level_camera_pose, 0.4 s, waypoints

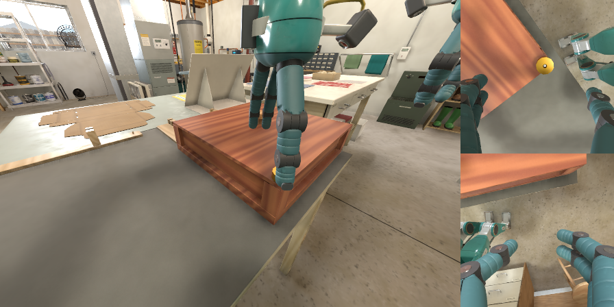R 319 48 258, 0 100 0, 83 0 55, 50, tips 0 -34 146, 12 33 147, -12 33 147. L 53 94 187, 0 100 0, 1 0 -100, 126, tips 0 74 146, 12 -71 147, -12 -73 147. Base. Head -30 32. Camera 251, 0 53 85, 100 0 0
R580512315500600500583500555050t500500500i500500500m500500500 L513523297500600500501500400126t500500500i500500500m500500500 B500500500 E500500

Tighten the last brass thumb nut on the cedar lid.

L505520302500600500514500401126t500502500i500497499m500499500 E501500
